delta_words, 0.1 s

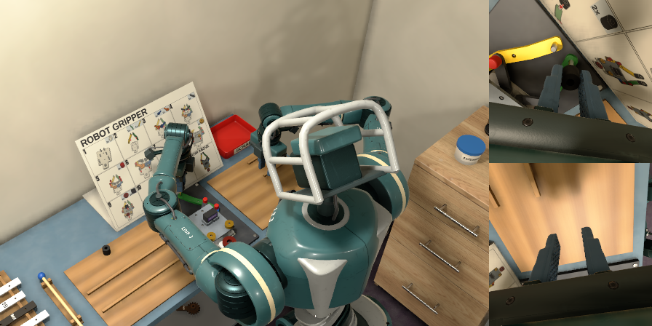R 111 1277 1250, 0 100 0, 67 0 -74, 28. L -150 1320 1213, 0 100 0, 17 0 99, 21. Base. Camera 1386, 2 71 70, 100 -3 0

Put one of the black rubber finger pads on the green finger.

R right 0 tipaway 0 L left 1 down 3 close 9 B500500500
